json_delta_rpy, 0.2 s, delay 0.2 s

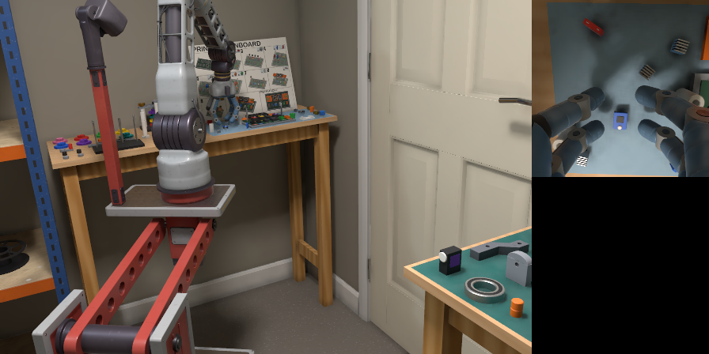R 734 -24 885, 11 10 -99, 60 -80 -1, 28, tips 18 -22 146, 18 22 147, -18 25 147, -18 -24 147. Base. Camera -1076 -506 1272, 93 17 -32, 16 -98 -6

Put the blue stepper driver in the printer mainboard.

{"arm": {"position": {"x": -1.3, "y": 0.0, "z": 2.1}, "rotation": {"roll": 0.7, "pitch": 0.5, "yaw": 8.1}, "middle": {"middle_x": 0.0, "middle_y": -1.0, "middle_z": 0.1}}}
